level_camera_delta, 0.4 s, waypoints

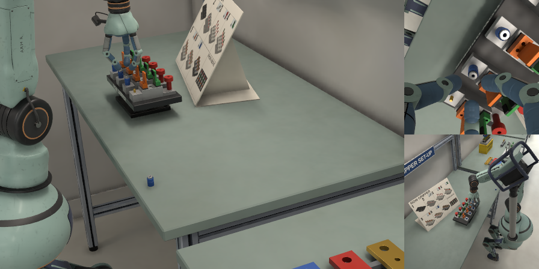R -248 577 1687, -1 100 -1, 89 1 45, 27, tips 0 -21 147, 18 10 147, -19 11 147. Base. Camera 724, -3 43 90, 100 6 0

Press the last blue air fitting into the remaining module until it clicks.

R532460450500535499497t500501500i500500500m502499500 B500500500
